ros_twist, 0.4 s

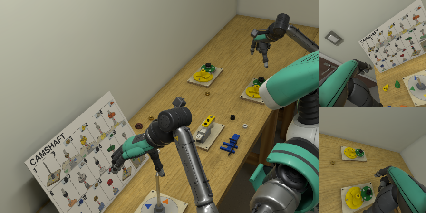R 428 -443 210, 0 -1 -100, 79 -61 1, 72, tips 15 -12 123, 15 106 124, 7 44 74, -10 40 66, -21 39 59. L 408 433 303, 0 0 -100, -97 -26 0, 96, tips 15 12 123, 21 -106 124, 4 -106 125, -13 -107 122, -28 -104 102. Base. Camera -103 1050 1059, 47 -67 -57, -83 -55 -4

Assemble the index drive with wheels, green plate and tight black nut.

right_twist: {linear: {x: -0.034, y: 0.116, z: 0.026}, angular: {x: 0.01, y: 0.00, z: 0.56}}
right_gripper: {position: 0.072}
right_thumb: {thumb_x: 0.000, thumb_y: 0.000, thumb_z: 0.000}
right_index: {index_x: 0.000, index_y: 0.000, index_z: 0.000}
right_middle: {middle_x: 0.000, middle_y: 0.000, middle_z: 0.000}
right_ring: {ring_x: 0.000, ring_y: 0.000, ring_z: 0.000}
right_little: {little_x: 0.000, little_y: 0.000, little_z: 0.000}
left_twist: {linear: {x: 0.000, y: 0.000, z: 0.000}, angular: {x: 0.00, y: 0.00, z: 0.00}}
left_gripper: {position: 0.096}
left_thumb: {thumb_x: 0.000, thumb_y: 0.000, thumb_z: 0.000}
left_index: {index_x: 0.000, index_y: 0.000, index_z: 0.000}
left_middle: {middle_x: 0.000, middle_y: 0.000, middle_z: 0.000}
left_ring: {ring_x: 0.000, ring_y: 0.000, ring_z: 0.000}
left_little: {little_x: 0.000, little_y: 0.000, little_z: 0.000}
cmd_vel: {linear: {x: 0.000, y: 0.000}, angular: {z: 0.000}}
